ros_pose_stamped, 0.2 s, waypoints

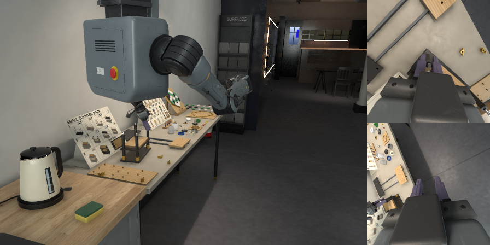R 707 45 322, 45 37 -81, 18 -93 -33, 33. L 505 558 143, 31 -14 -94, -40 -92 0, 18. Base. Camera -615 -930 690, 67 69 -26, 72 -69 2
right_pose: {position: {x: 0.7067, y: 0.0453, z: 0.3221}, orientation: {x: -0.950, y: -0.049, z: -0.249, w: 0.185}}
right_gripper: {position: 0.0334}
left_pose: {position: {x: 0.5047, y: 0.5580, z: 0.1430}, orientation: {x: 0.965, y: -0.200, z: 0.167, w: 0.036}}
left_gripper: {position: 0.0182}
base: {forward: 0.0000, left: 0.0000, turn_left: 0.000}

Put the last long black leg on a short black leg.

right_pose: {position: {x: 0.7066, y: 0.0451, z: 0.3220}, orientation: {x: -0.950, y: -0.049, z: -0.249, w: 0.185}}
right_gripper: {position: 0.0333}
left_pose: {position: {x: 0.5043, y: 0.5579, z: 0.1421}, orientation: {x: 0.965, y: -0.200, z: 0.167, w: 0.036}}
left_gripper: {position: 0.0332}
base: {forward: -0.0002, left: 0.0001, turn_left: 0.000}
